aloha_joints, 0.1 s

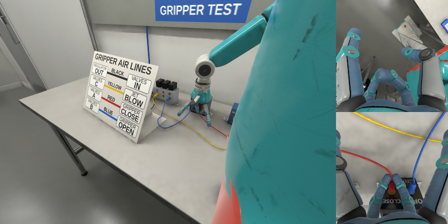R joints 9 82 -51 94 70 -50 63, 279 -577 50, 0 -9 -100, 73 -68 7, 91, tips 0 -95 109, 95 0 109, 0 9 124, -11 0 125. L joints 112 32 -58 74 -69 114 -16, 416 46 600, 0 0 -100, 0 -100 0, 50, tips 0 32 123, 73 0 123, 0 -32 123, 17 0 79. Torso joints 661. Base. Head -57 35. Camera 123 -74 412, 44 -69 -58, -84 -54 0
[1.958, 0.554, -1.014, 1.287, -1.208, 1.992, -0.278, 0.40, 0.000, 0.032, 0.123, 0.073, 0.000, 0.123, 0.000, -0.032, 0.123, 0.017, 0.000, 0.079, 0.157, 1.430, -0.892, 1.632, 1.218, -0.875, 1.105, 0.72, 0.000, -0.095, 0.109, 0.095, 0.000, 0.109, 0.000, 0.009, 0.124, -0.011, 0.000, 0.125, 0.661, 0.000, 0.000, 0.000, -0.999, 0.618]

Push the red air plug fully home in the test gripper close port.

[1.958, 0.555, -1.014, 1.288, -1.208, 1.992, -0.278, 0.39, 0.000, 0.032, 0.123, 0.073, 0.000, 0.123, 0.000, -0.031, 0.123, 0.017, 0.000, 0.079, 0.157, 1.433, -0.890, 1.630, 1.225, -0.875, 1.098, 0.70, 0.000, -0.095, 0.108, 0.095, 0.000, 0.110, 0.000, 0.006, 0.123, -0.007, 0.000, 0.124, 0.661, 0.000, 0.000, 0.000, -0.998, 0.618]
